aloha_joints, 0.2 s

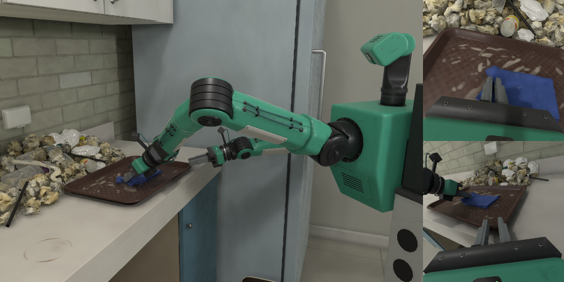R joints 72 -21 -87 62 37 -16 -145, 542 476 34, 27 94 -22, 96 -28 0, 20. L joints 13 114 -42 107 -137 35 90, 493 739 24, 58 50 -64, 65 -76 1, 7. Torso joints 539. Camera -737 995 481, 87 -41 -25, -43 -90 0
[0.229, 1.986, -0.727, 1.876, -2.394, 0.606, 1.566, 0.06, 1.258, -0.375, -1.522, 1.075, 0.649, -0.275, -2.538, 0.18, 0.539]

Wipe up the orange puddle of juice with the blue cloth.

[0.260, 2.020, -0.811, 1.851, -2.394, 0.528, 1.565, 0.05, 1.265, -0.377, -1.534, 1.069, 0.665, -0.280, -2.538, 0.18, 0.539]
